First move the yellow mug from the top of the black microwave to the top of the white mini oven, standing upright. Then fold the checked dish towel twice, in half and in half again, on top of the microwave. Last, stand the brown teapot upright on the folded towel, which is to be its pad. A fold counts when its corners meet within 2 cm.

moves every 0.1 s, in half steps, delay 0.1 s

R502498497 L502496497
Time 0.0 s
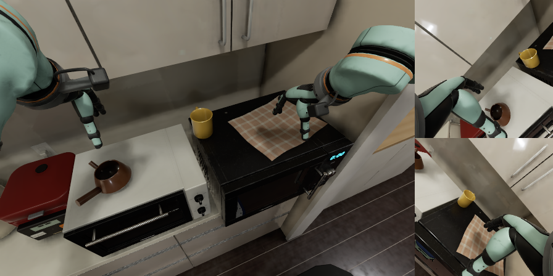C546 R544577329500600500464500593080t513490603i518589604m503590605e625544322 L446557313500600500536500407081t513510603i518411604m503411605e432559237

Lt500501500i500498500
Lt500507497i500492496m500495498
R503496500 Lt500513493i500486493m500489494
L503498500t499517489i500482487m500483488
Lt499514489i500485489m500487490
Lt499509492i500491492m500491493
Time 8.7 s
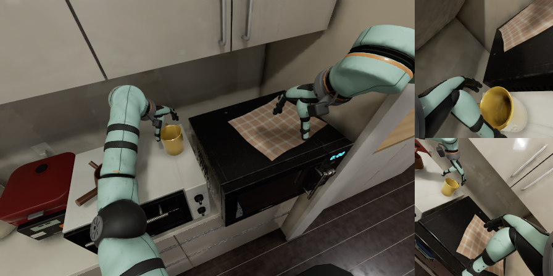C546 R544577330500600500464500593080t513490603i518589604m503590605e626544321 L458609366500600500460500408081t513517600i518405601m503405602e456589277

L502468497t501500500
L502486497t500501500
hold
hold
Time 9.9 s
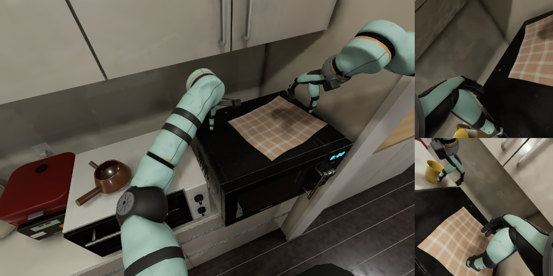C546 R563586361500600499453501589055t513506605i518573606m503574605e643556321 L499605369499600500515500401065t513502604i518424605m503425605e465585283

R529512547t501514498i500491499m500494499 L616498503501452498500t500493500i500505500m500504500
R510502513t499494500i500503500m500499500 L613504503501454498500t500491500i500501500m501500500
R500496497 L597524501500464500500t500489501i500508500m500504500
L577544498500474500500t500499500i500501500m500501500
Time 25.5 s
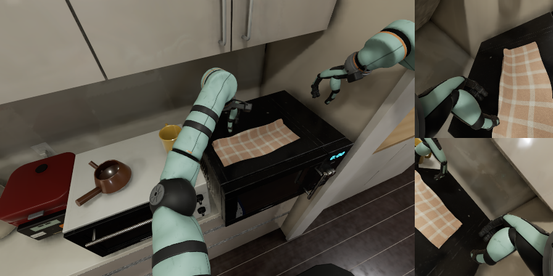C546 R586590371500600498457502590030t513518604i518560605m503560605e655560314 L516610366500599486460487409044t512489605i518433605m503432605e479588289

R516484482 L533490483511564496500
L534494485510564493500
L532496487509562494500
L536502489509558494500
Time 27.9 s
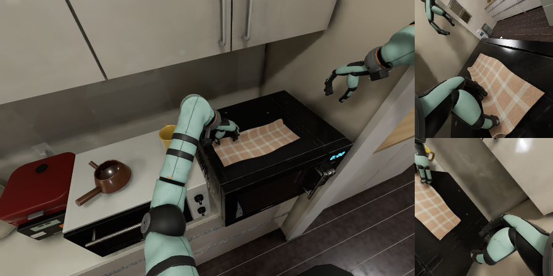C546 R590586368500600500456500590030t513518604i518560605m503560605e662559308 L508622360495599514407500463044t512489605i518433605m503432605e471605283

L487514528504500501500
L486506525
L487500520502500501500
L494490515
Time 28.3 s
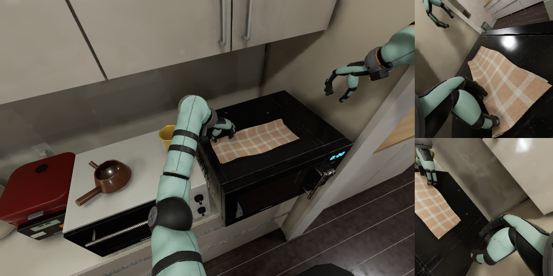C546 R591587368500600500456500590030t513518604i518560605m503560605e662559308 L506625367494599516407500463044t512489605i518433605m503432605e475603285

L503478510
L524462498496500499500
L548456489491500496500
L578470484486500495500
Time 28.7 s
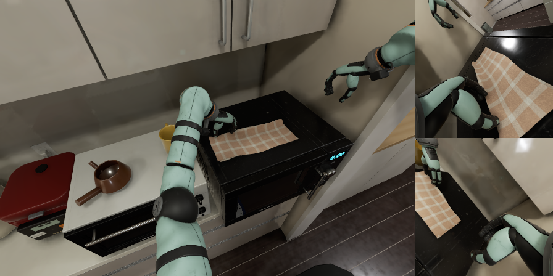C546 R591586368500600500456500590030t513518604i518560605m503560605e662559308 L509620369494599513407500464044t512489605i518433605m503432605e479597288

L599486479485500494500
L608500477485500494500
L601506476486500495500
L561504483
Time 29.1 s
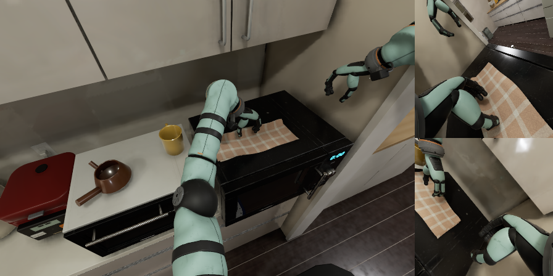C546 R591586368500600500456500590030t513518604i518560605m503560605e662559308 L531618365499600502407499464044t512489605i518433605m503432605e489594290

hold
hold
hold
L498496496
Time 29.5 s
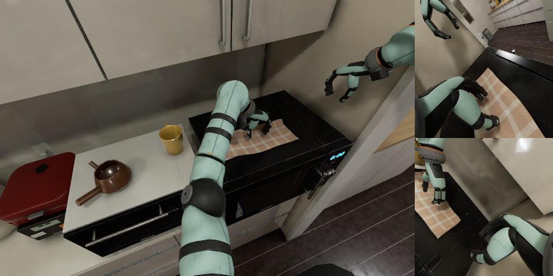C546 R591586368500600500456500590030t513518604i518560605m503560605e661559308 L536619364499600500407499464044t512489605i518433605m503432605e493594291

hold
L496504502500504500500
L489520512500512500500
L486530512500514500500
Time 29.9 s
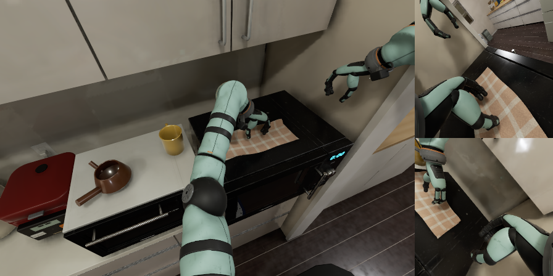C546 R591586368500600500456500590030t513518604i518560605m503560605e662559308 L535620365500600500406500466044t512489605i518433605m503432605e494593291

L490532503
L496524495
hold
hold
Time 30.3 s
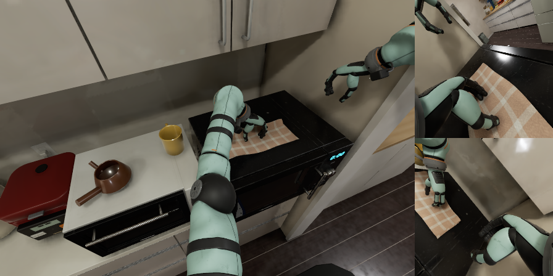C546 R591586368500600500456500590030t513518604i518560605m503560605e661559308 L534626367500600500404500471044t512489605i518433605m503432605e498591291

L498502496500500500500t501500500m501500500
hold
hold
hold
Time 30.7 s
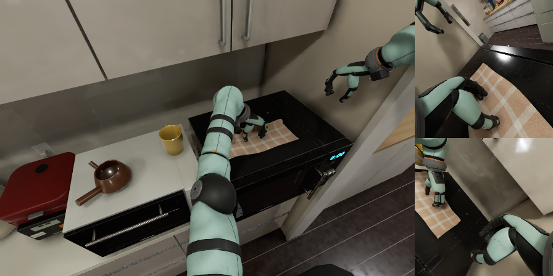C546 R591586368500600500456500590030t513518604i518560605m503560605e661559308 L534626367500600500404500471044t513489604i518433605m504432605e498591291

Lt500495500i500505500m500505500
hold
Lt500495500i500505500
Lt500495500i500505500m500504500
Li500505500m500504500
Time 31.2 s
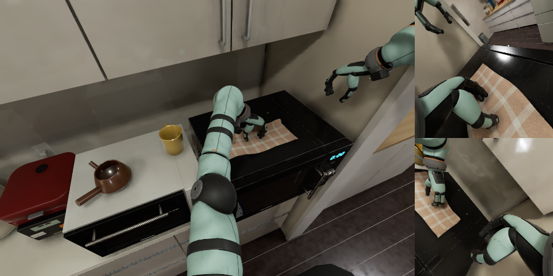C546 R591586368500600500456500590030t513518604i518560605m503560605e661559308 L534626367500600500404500471038t513487605i518436605m504437605e498591291

Lt500495500i500505500m500504501
Lt500495500i500505500m500504501
Lt500495500i500505500m500504500
L496504495t500495500i500505500m500505500
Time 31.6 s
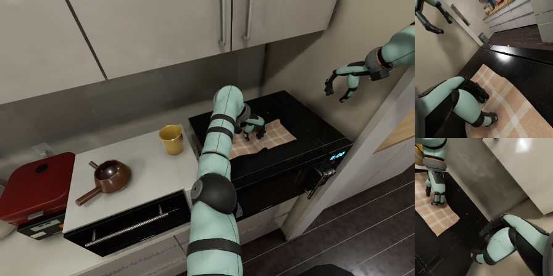C546 R591586368500600500456500590030t513518604i518560605m503560605e661559308 L534626367500600500404500471029t512483605i518442605m504441605e498591291

Lt500495500i500505500m500505500
Lt500494500i500505500m500505500
Lt501494500i500505500m500505500
Lt501494500i500505500m500505500
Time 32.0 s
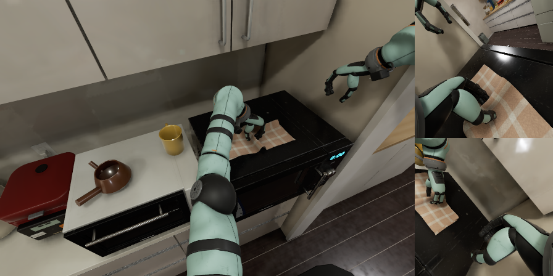C546 R591586368500600500456500590030t513518604i518560605m503560605e661559308 L534626366500600500404500471019t512478605i518447605m504447605e498591291

Lt501494500i500505500m500505500
Lt500494500i500506500m500505500
Lt500493500i500506500m500505500
Lt500493499i500506499m500505500
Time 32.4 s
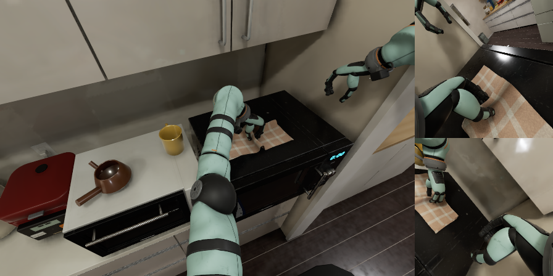C546 R591586368500600500456500590030t513518604i518560605m503560605e661559308 L534626366500600500404500471007t512473605i518453606m504453605e498591291

Lt500492499i500506498m500505500
Lt500497499i500506498m500506500
Lm500504500
Lt501491497i499503499m500502498
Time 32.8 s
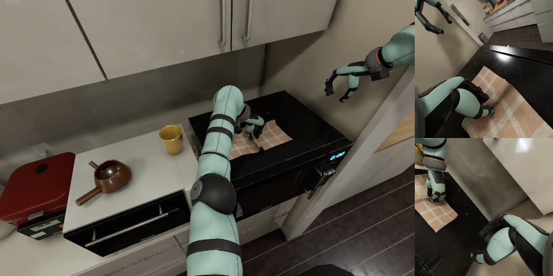C546 R591586368500600500456500590030t513518604i518560605m503560605e661559308 L534626366500600500404500471001t512471606i518457605m504457606e498591291

Lt501486496i499505498m500502498
L495504496500500500500t501485496
Li499506498
hold
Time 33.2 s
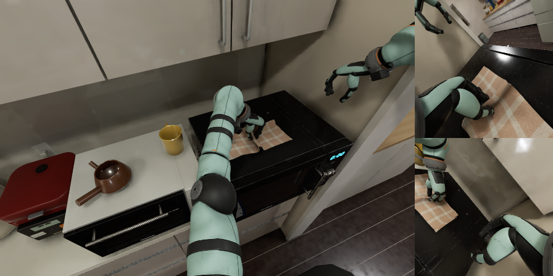C546 R591586368500600500456500590030t513518604i518560605m503560605e661559308 L534626366500600500404500471001t512471605i518458605m504457605e498591291

hold
L489488492m500504498
L472460481
L469454479
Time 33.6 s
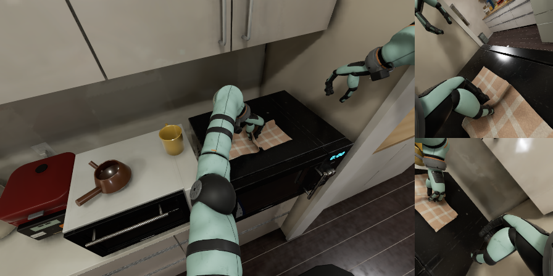C546 R591586368500600500456500590030t513518604i518560605m503560605e661559308 L533625366500600500404500471000t512470605i518458606m503457606e497591291

L481474483
hold
hold
L502496497
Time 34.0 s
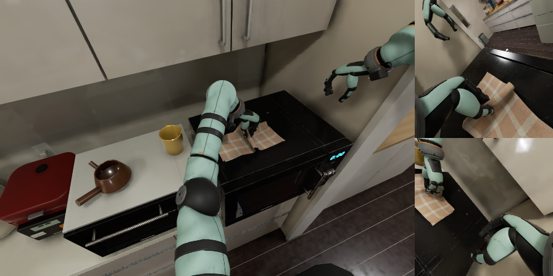C546 R590586368500600500456500590030t513518604i518560605m503560605e662559308 L529619364500600500404500471000t512470605i518458606m503457605e491593291

hold
L498496496
hold
L488482489
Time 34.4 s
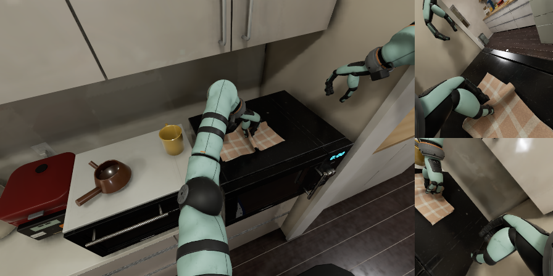C546 R591587368500600500456500590030t513518604i518560605m503560605e662559308 L529619364500600500404500471000t512470605i518458606m503457605e491593291

L471454478
L456434472
L450428467499500502500
L445428463498500503500
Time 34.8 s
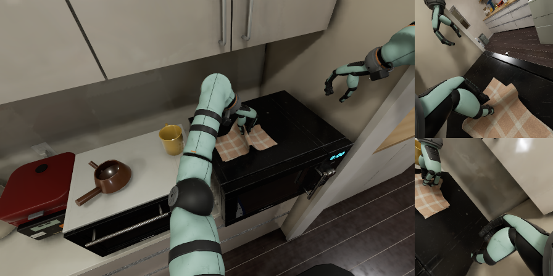C546 R591586368500600500456500590030t513518604i518560605m503560605e662559308 L524611361500600500404500471000t512470605i518458606m503457605e486592290

L439428461498500503500
L445434463498500506500
L460446467497500508500
L489474479497502508500
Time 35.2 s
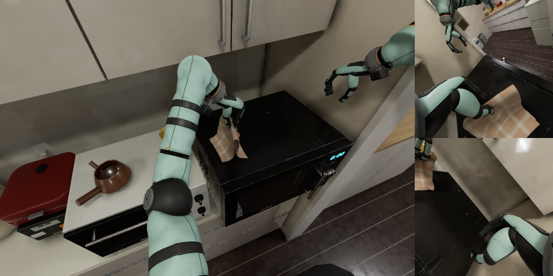C546 R590586368500600500456500590030t513518604i518560605m503560605e662559308 L512597353496600500405496470000t512470605i518458606m503457605e476587288

L525512497497500508500
L550538510497500508500
L555546514498500506500
L553548513498500506500
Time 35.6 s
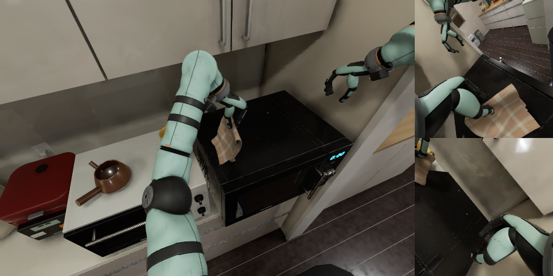C546 R590586368500600500456500590030t513518604i518560605m503560605e662559308 L516598352491600497405490471000t512470605i518458606m503457605e478586289

L549550512498500506500
L546550509501500506500
L546552509501500506500
L546550509499500504500
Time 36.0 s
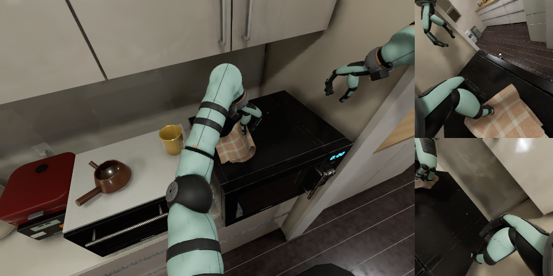C546 R591587368500600500456500590030t513518604i518560605m503560605e662559308 L527610356486599495405485471000t512470605i518458606m503457605e487590290

L546544509499500504500
L544538511
L543536510
L532526504
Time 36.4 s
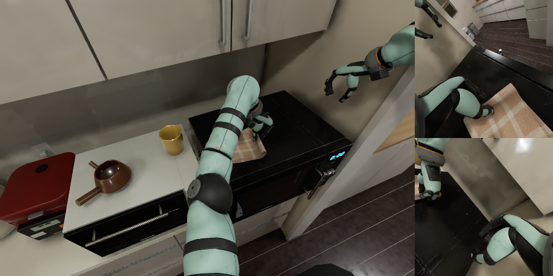C546 R591586368500600500456500590030t513518604i518560605m503560605e662559308 L537620359483598494406482472000t512470605i518458606m503457605e498590291

L513510500
hold
hold
hold
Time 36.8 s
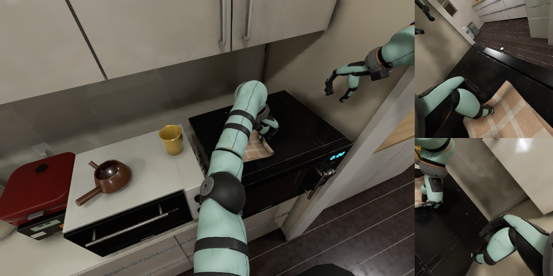C546 R591586368500600500456500590030t513518604i518560605m503560605e661559308 L541624361483598494406482472000t512470605i518458606m503457605e502590291

hold
L502500494502500507500e500492500
L505504496505500514500e506488499
L507504498506500515500
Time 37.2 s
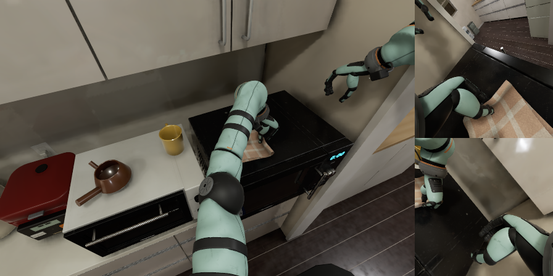C546 R591586368500600500456500590030t513518604i518560605m503560605e661559308 L542625361481598495406480471000t512470605i518458606m503457605e502590292

L510502497505500514500
L510500497504498508500
L510500497503500502500e510488500
L505498496502500501500
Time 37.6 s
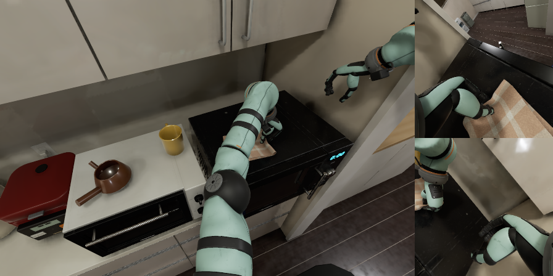C546 R591586368500600500456500590030t513518604i518560605m503560605e661559308 L544626361472596498409473470000t512470606i518458606m503457605e505588292

hold
hold
L498498496
hold
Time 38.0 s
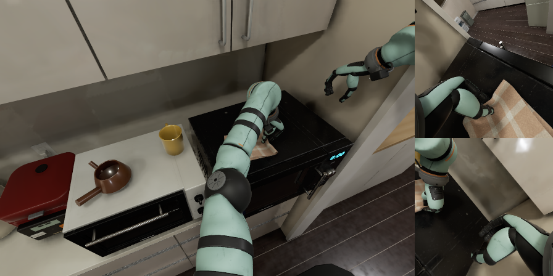C546 R591586368500600500456500590030t513518604i518560605m503560605e661559308 L544626361471596499409472470000t512470605i518458606m503457605e505587292

hold
L490464493502502487500
L482430491504502475500e446486504
L480418493502500471500e454476501
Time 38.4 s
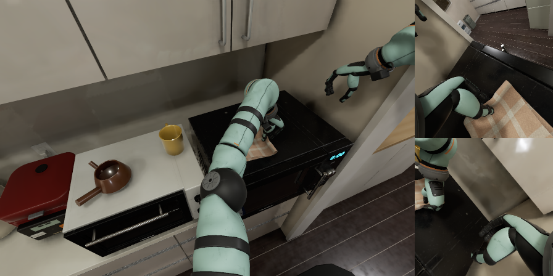C546 R591587368500600500456500590030t513518604i518560605m503560605e661559308 L544621361477597500407478470000t512470605i518458606m503457605e503587292

L485416494501500473500e474468501
L495414496501502476500
L506410499501502478500
L510410500502500481500
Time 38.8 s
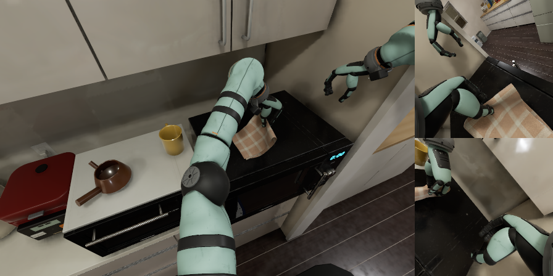C546 R590586368500600500456500590030t513518604i518560605m503560605e661559308 L542603361496600501404497471000t512470605i518458606m503457605e495580292

L510418500501500483500
L504448498501500488500
hold
L495496496
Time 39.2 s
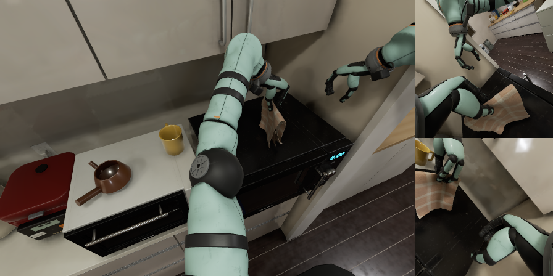C546 R591586368500600500456500590030t513518604i518560605m503560605e662559308 L545589362507600502405507471000t512470605i518458606m503457605e500570291

hold
L499498494
hold
hold
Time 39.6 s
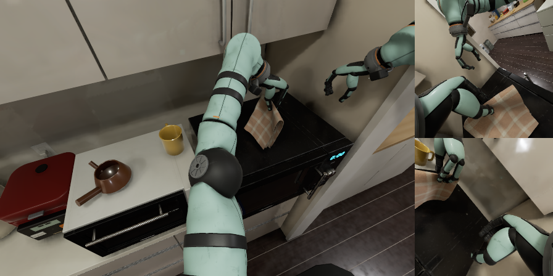C546 R590586368500600500456500590030t513518604i518560605m503560605e661559308 L544589362507600502405507471000t512470605i518458606m503457605e500570291

hold
hold
hold
hold
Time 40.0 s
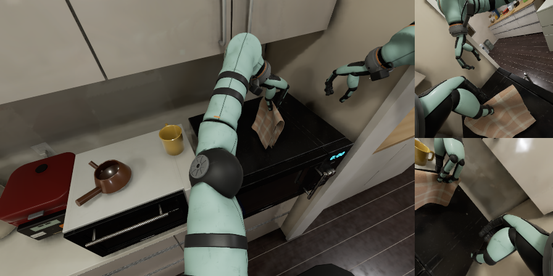C546 R591586368500600500456500590030t513518604i518560605m503560605e661559308 L545589362507600502405507471000t512470605i518458606m503457605e500570291

hold
hold
hold
hold
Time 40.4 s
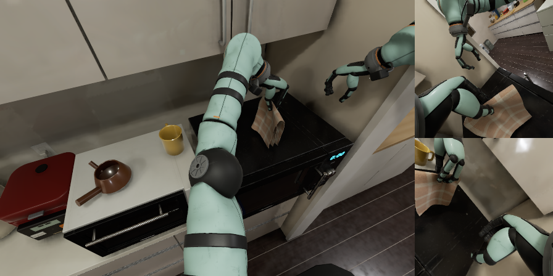C546 R591586368500600500456500590030t513518604i518560605m503560605e661559308 L544589362507600502405507471000t512470605i518458606m503457605e500570291

hold
hold
hold
hold
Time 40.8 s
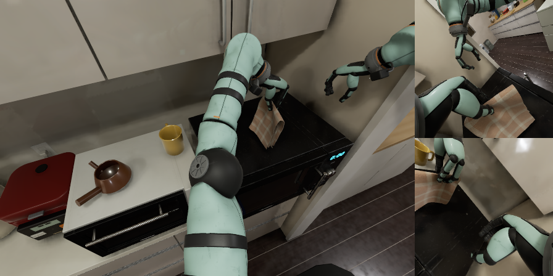C546 R591586368500600500456500590030t513518604i518560605m503560605e661559308 L545589362507600502405507471000t512470605i518458606m503457605e500570291

hold
hold
hold
hold
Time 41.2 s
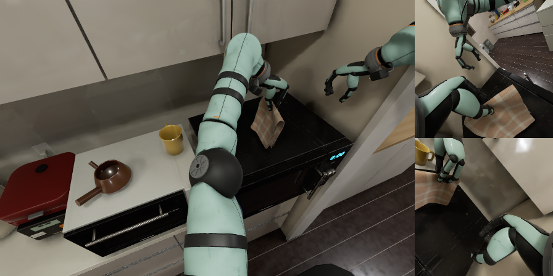C546 R591586368500600500456500590030t513518604i518560605m503560605e661559308 L545589362507600502405507471000t512470605i518458606m503457605e500570291

hold
hold
hold
hold
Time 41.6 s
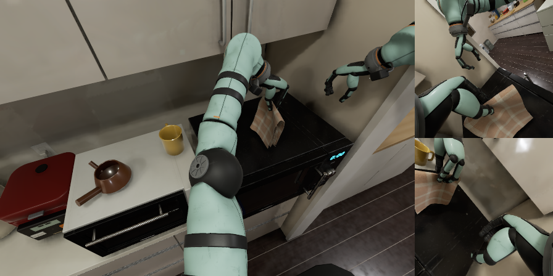C546 R591586368500600500456500590030t513518604i518560605m503560605e661559308 L545589362507600502405507471000t512470605i518458606m503457605e500570291

hold
hold
hold
hold
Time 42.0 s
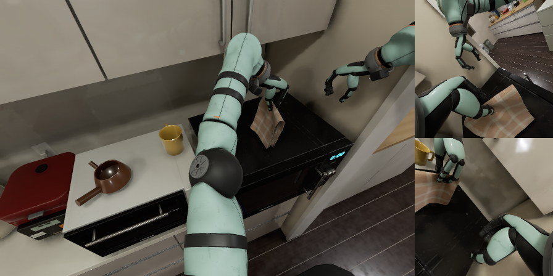C546 R591586368500600500456500590030t513518604i518560605m503560605e661559308 L545589362507600502405507471000t512470605i518458606m503457605e500570291

hold
hold
hold
hold
